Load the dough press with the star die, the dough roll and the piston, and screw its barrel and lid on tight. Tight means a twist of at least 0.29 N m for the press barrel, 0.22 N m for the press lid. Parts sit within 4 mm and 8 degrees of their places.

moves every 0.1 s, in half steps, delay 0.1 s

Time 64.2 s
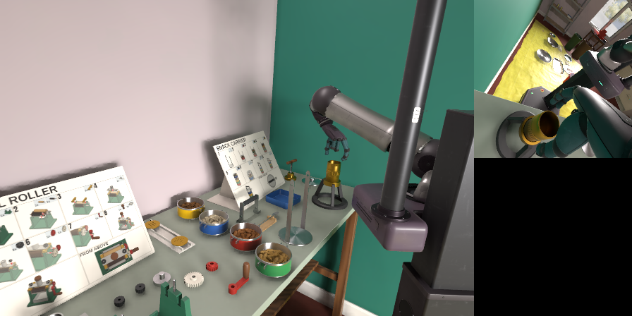C517 R611591562499600500563500422075t515502625i524592626m506592625r490540565l479540559e575527496

R526502543500450498500
R524502544502450500500
R524504542502452500500
R525502539502456500500
R522504532500466500500
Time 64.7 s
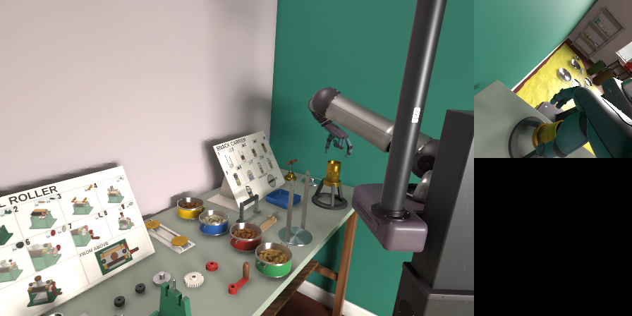C517 R616591572500600500586500449075t515502625i524592626m506592625r490540566l479540559e575528497

R516504527500476500500
R510504516502486500500
R506502507
hold
R502500498500500500500
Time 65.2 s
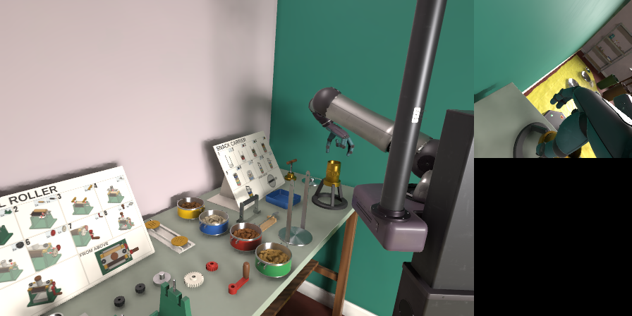C517 R618591575500600500591500459075t515502625i524592626m506592625r490540566l479540559e576528498

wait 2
B501500503
B506499513
B514497528
B522496544
B528495556
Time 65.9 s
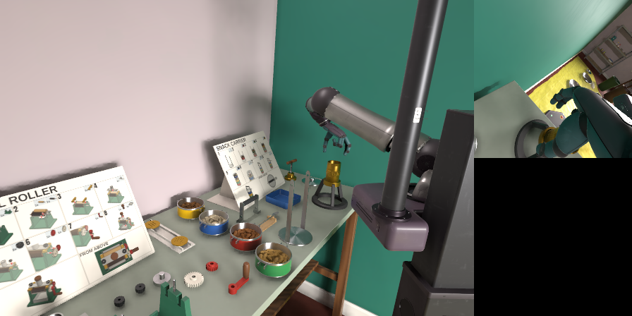C517 R610591578500600500593500464075t515502625i524592626m506592625r490540566l479540559e572528498

B532495566
R502504500 B535495572
B536495574
B535494572
B532495566
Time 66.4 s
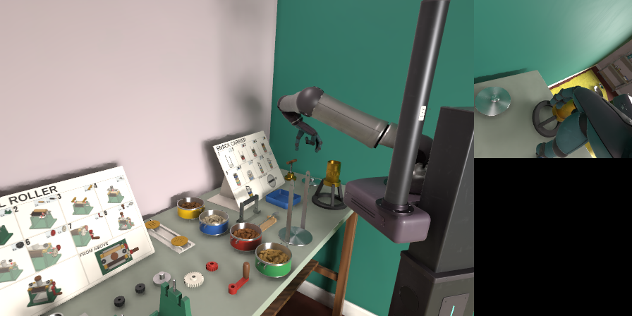C517 R576591585500600500599500488075t515502625i524592626m506592625r490540566l479540559e558528498

B528495557
B522496545
B515497531
B507499515
hold
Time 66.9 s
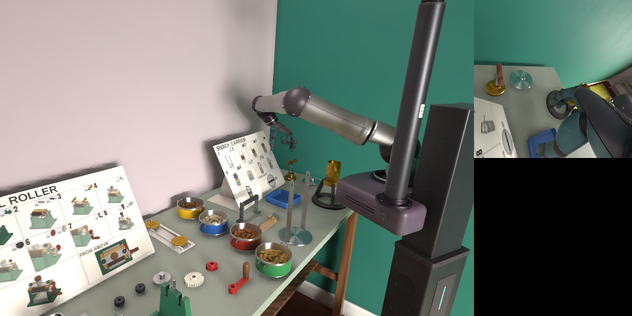C517 R553591585500600500600500504075t515502625i524592626m506592625r490540566l479540559e550528497

hold
hold
hold
R502488502500498500500
R502474508500496500500
